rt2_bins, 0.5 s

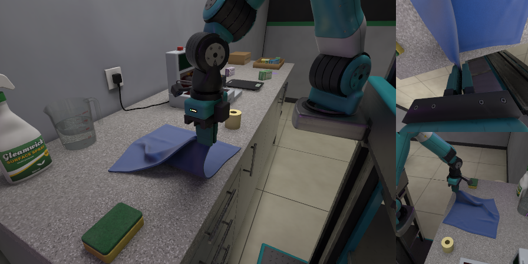R 479 185 1035, 0 -2 -100, -14 -99 2, 6. Camera 303 566 1275, 41 -78 -47, -89 -46 -1

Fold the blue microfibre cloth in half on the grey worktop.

0 116 55 105 132 128 126 235
